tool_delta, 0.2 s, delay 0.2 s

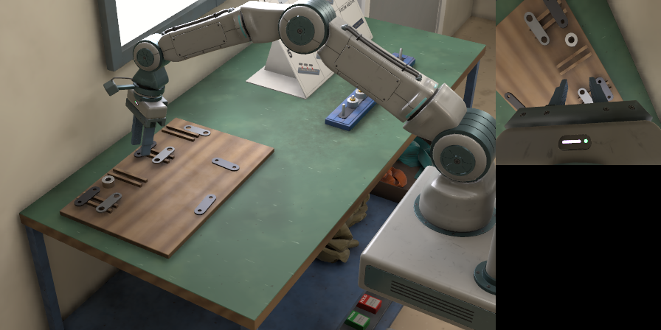R -261 975 1462, -20 97 -12, -51 0 86, 41. Base. Camera 1058, -1 58 82, 100 2 0

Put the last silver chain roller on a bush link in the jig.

R574494546503499485500 B500500500
